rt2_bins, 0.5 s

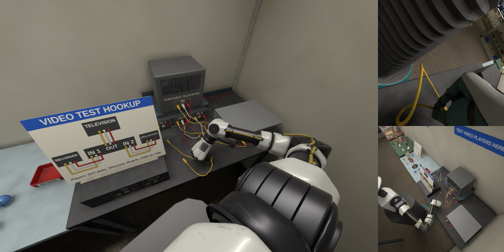R 299 -310 44, 24 7 -97, -30 95 0, 0, tips 16 40 125, 18 53 126, 6 45 63, -10 43 56, -22 41 51. Base. Head -38 45. Camera 66 -56 669, 54 -43 -73, -62 -79 1

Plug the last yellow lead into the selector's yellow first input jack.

0 127 128 128 128 128 127 255 128 128 128 128 128 128 128 128 128 128 128 128 128 128 128 128 128 128 128 128
